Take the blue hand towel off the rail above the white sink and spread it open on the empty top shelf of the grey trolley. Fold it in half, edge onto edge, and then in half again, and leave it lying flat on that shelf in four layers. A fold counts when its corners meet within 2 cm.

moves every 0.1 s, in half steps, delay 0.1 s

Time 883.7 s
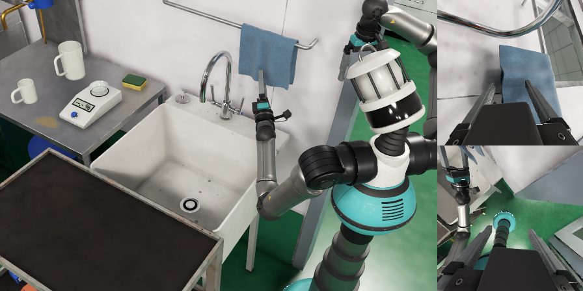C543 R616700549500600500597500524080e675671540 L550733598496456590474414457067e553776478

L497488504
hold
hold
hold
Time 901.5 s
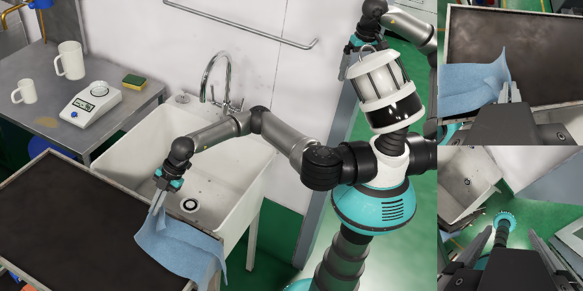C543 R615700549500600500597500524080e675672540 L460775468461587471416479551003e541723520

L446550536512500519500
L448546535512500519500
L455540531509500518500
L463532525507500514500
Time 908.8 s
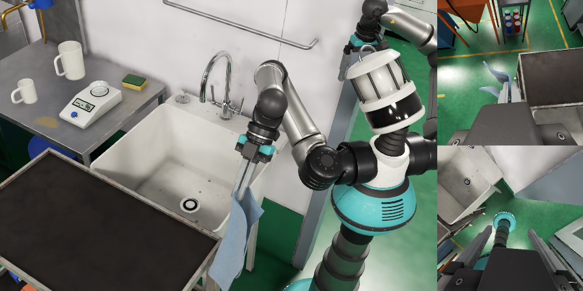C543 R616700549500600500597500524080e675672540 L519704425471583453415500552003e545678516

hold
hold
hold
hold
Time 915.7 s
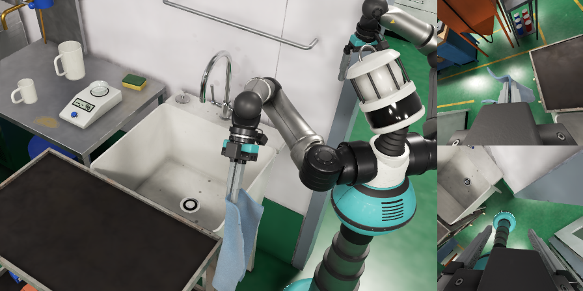C543 R616700549500600500597500524080e675672540 L516712428488575435422533553003e544697522

L474540520487498479500
L471540523491496482500
L470538524494496487500
L468536525496494493500
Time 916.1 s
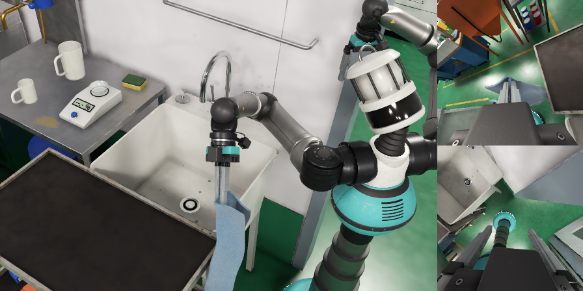C543 R616700549500600500597500524080e675672540 L510721433501569428427550547003e544712523

L464532527497494495500
L462530526498494496500
L460528527499494498500
L460528527500494500500
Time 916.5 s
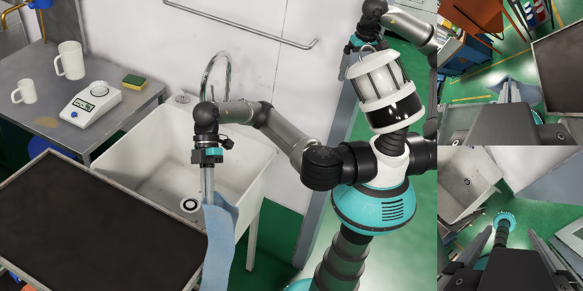C543 R616700549500600500597500524080e675672540 L502728438506567426427553542003e543719522

L459528525501496502500
L459530525502496504500
L459532525505498506500
L459536525505500511500
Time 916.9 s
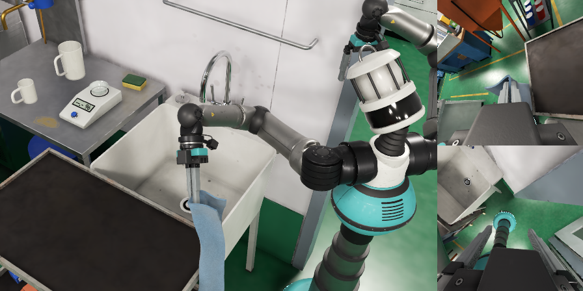C543 R616700549500600500597500524080e675672540 L492735444508568427424552540003e540722520

L462540526506500513500
L462540526510500515500
L461542524511502517500e503504501
L462542521509502518500e505506502
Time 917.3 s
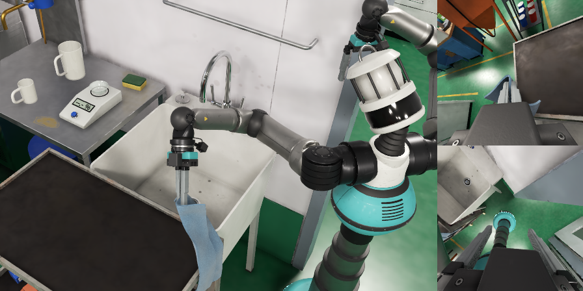C543 R615700549500600500597500524080e675672540 L484744450501573431420541543003e539725519

L462540523509502518500
L461542524509502518500
L461542524509502518500
L461544524512502519500
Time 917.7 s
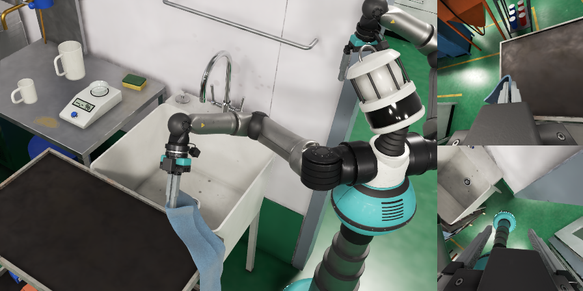C543 R616700549500600500597500524080e674672540 L475753455490576436416528546003e540727519

L460548527515502521500
L458550528517502525500
L455554527518504527500
L453556528519504529500
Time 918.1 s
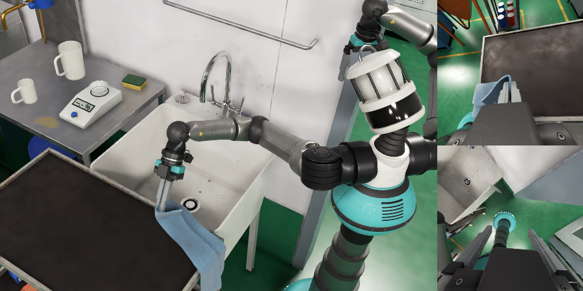C543 R616700549500600500597500524080e674672540 L466764461476580445413508549003e541731518

L452558529520504530500
L453558530521502530500
L453556530521502528500
L451552531520502526500
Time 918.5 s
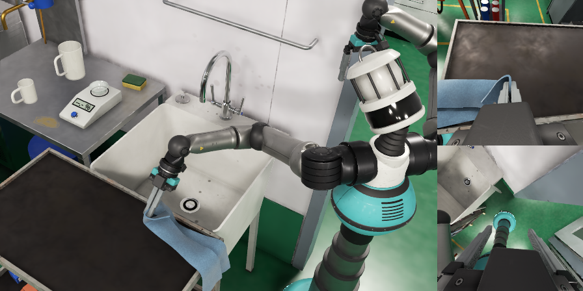C543 R616700549500600500597500524080e674672540 L455777467458580458415482550003e543737517

L453550530517502525500
L457542526514502520500
L464534522512502514500
L474522515507502510500
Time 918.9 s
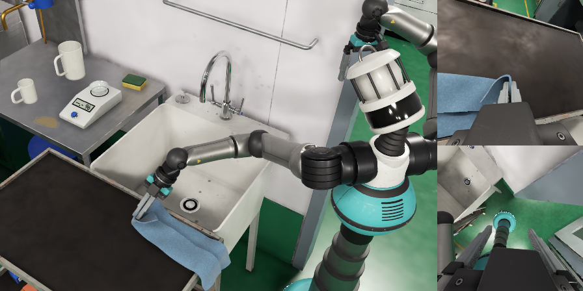C543 R616700549500600500597500524080e675672540 L446787473445577468420463548003e543742515

L483514511505502506500
L492508506
L498502501501500502500
hold
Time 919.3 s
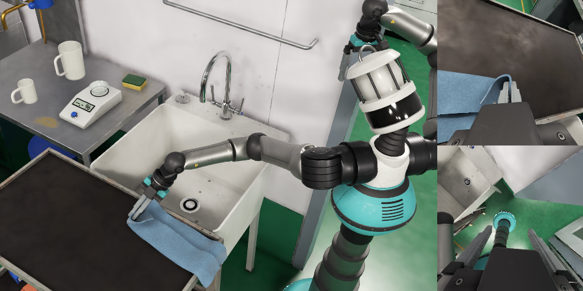C543 R616700549500600500597500524080e675672540 L442790475441576471422458547003e542744513

L500500500
hold
hold
L500500500501500502500
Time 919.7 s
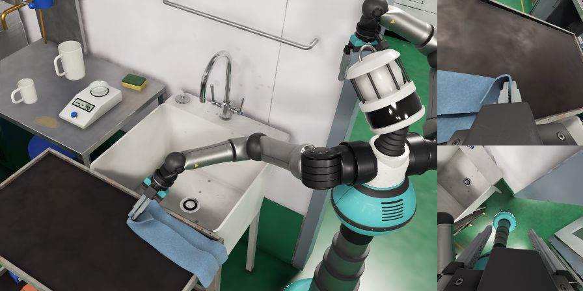C543 R616700549500600500597500524080e674672540 L442790475441575471423458547003e542744513

hold
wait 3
L500498500
L505488497
L513476491499500498500
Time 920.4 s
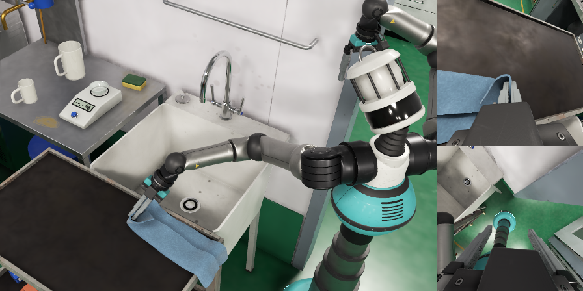C543 R616700549500600500597500524080e674672540 L442790475441575471423458547003e542744513

L524460486498500496500
L533444481497500495500e508470521
L541430475495500494500e510462524
L549420469495500494500
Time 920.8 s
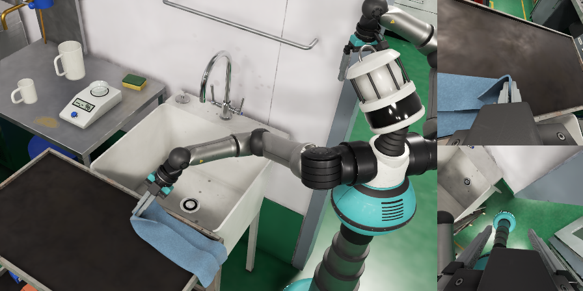C543 R615700549500600500597500524080e674672540 L447781472443576470422460548003e544740516

L553418467495500494500
L554420464496498493500
L557422462496498493500
L559424462495500494500
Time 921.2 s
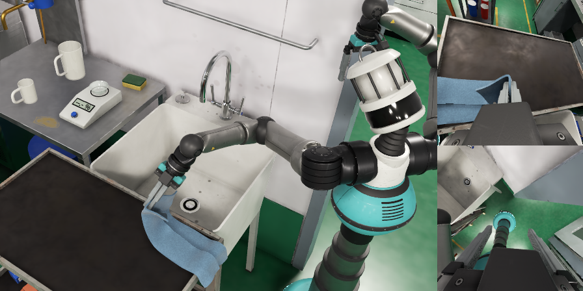C543 R616700549500600500597500524080e674672541 L459764465446578467420465549003e546732521

L561426461495500494500
L561426461495500494500
L560426459495498494500
L562426458495498494500
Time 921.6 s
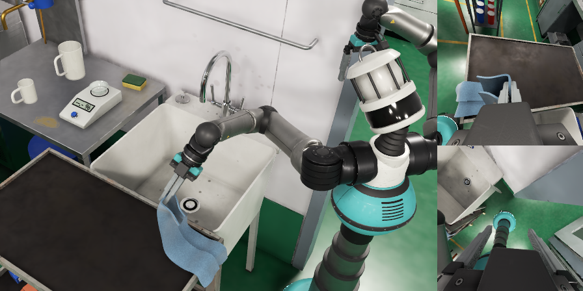C543 R616700549500600500597500524080e674672541 L472747457450579465419470550003e546723523

L562428458495498494500
L564428457492498493500
L564430454492496493500
L566432454495494494500
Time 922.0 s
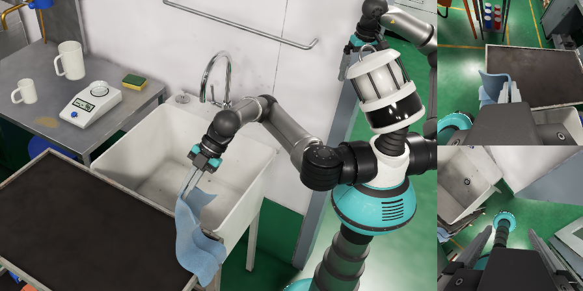C543 R616700549500600500597500524080e674672541 L486731447453580461417476550003e544713524

L566432454495494494500
L568434453494494492500
L570436452491492491500
L570442452491492491500
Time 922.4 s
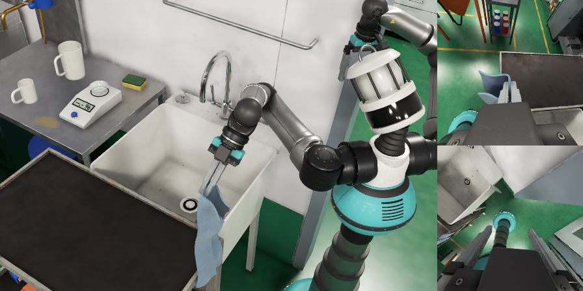C543 R616700549500600500597500524080e674672541 L501716438458580457414481548003e541700521

L565452456491492491500
L558462460492492493500
L543474470493492495500
L528484479494494496500
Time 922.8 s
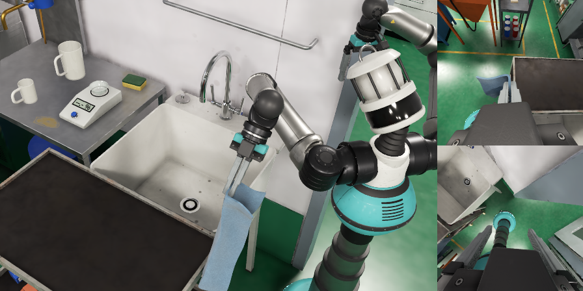C543 R616700549500600500597500524080e674672541 L516706428465580451411488544003e539689517

L515492490
hold
L500500500499500498500
hold
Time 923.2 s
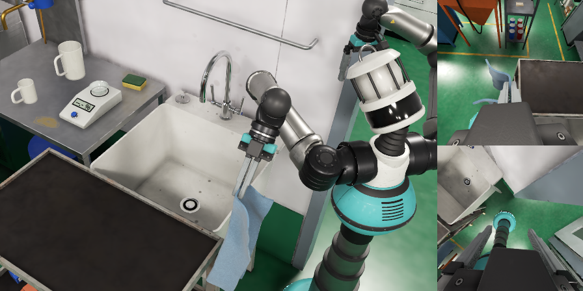C543 R616700549500600500597500524080e675672540 L520704426467579448410490542003e539687516

hold
hold
hold
hold
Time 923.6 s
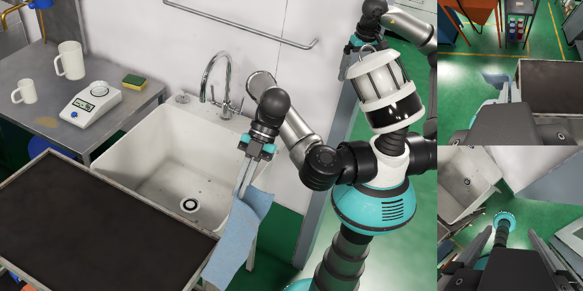C543 R616700549500600500597500524080e675672541 L520704426468579448410491542003e538688516

hold
hold
hold
hold
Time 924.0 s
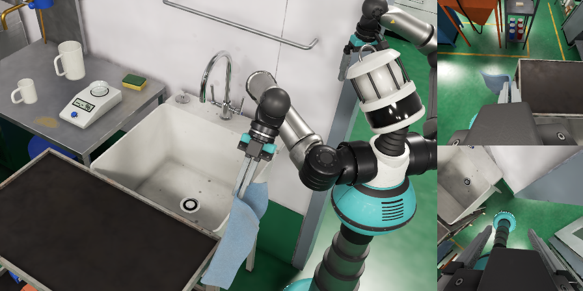C543 R616700549500600500597500524080e675672541 L520704426468579448410491542003e538688516

hold
hold
hold
hold
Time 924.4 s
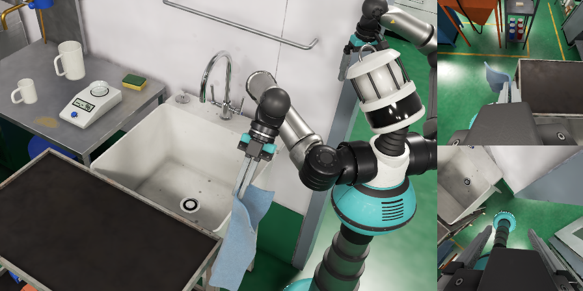C543 R616700549500600500597500524080e675672541 L520704426468579448410491542003e538688516

hold
hold
hold
hold
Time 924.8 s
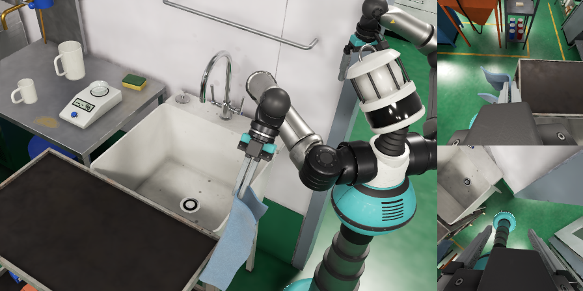C543 R616700549500600500597500524080e675672541 L520704426468579448410491542003e538688516

hold
hold
hold
hold
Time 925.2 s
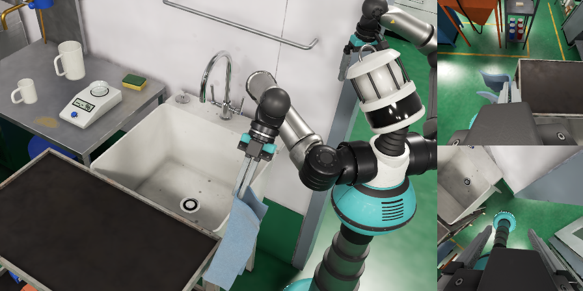C543 R616700549500600500597500524080e675672541 L520704426468579448410491542003e538688516

hold
hold
hold
hold
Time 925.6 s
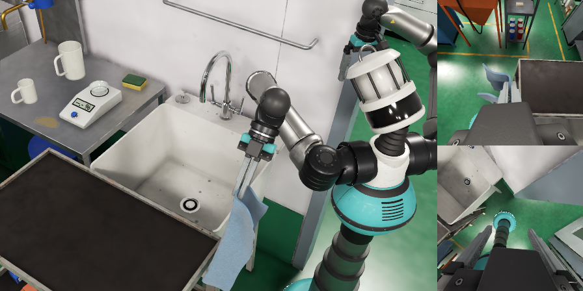C543 R616700549500600500597500524080e675672541 L520704426468579448410491542003e538688516

hold
hold
hold
hold
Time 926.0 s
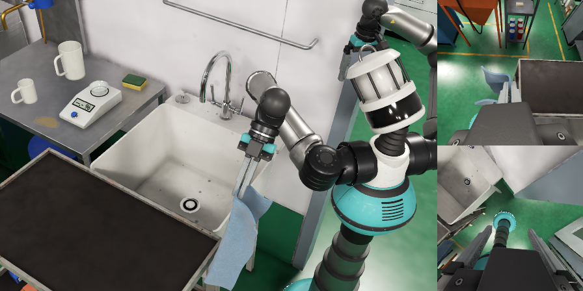C543 R616700549500600500597500524080e675672541 L520704426468579448410491542003e538688516

hold
hold
hold
hold
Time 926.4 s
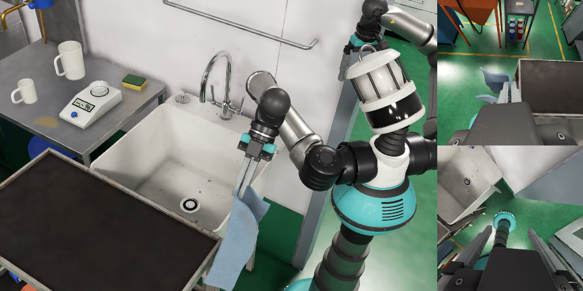C543 R616700549500600500597500524080e675672541 L520704426468579448410491542003e538688516

hold
hold
hold
hold
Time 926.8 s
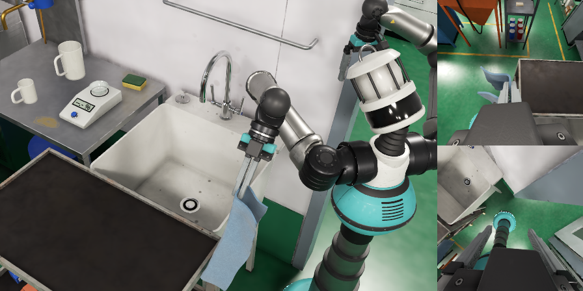C543 R616700549500600500597500524080e675672541 L520704426468579448410491542003e538688516

hold
hold
hold
hold
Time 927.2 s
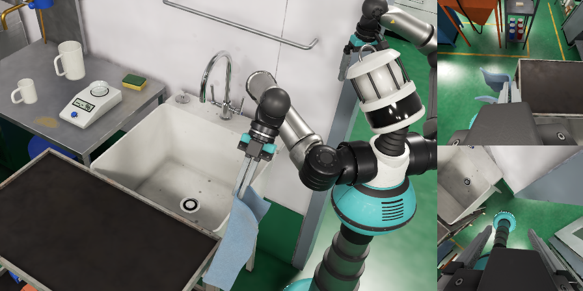C543 R616700549500600500597500524080e675672541 L520704426468579448410491542003e538688516

hold
hold
hold
hold
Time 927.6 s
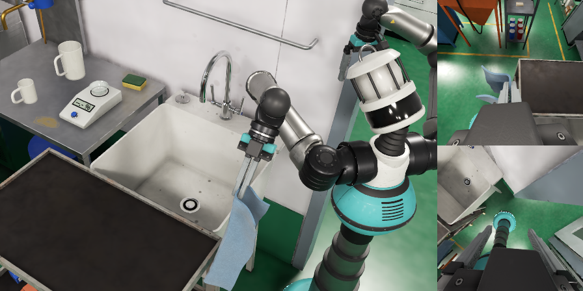C543 R616700549500600500597500524080e675672541 L520704426468579448410491542003e538688516

hold
L496504502500496500500
L490510503500490500500
L481518507501482502500
